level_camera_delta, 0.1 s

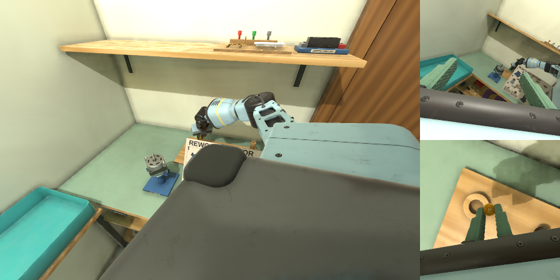R -58 560 727, -13 91 38, 94 0 33, 18. L -372 162 -279, -17 7 98, 96 -21 18, 110. Base. Head -61 39. Camera 632, 0 63 78, 100 0 0

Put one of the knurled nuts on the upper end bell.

R469475463499491500491 L500500500 B500500500
